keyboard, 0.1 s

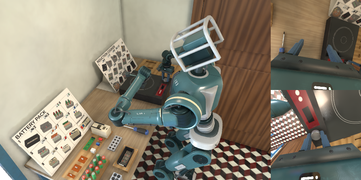R 193 953 1275, 0 100 0, -82 0 57, 30. L -39 852 1037, -31 89 35, 46 -18 87, 80. Base. Camera 1856, -3 64 77, 100 4 0

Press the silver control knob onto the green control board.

R> x30
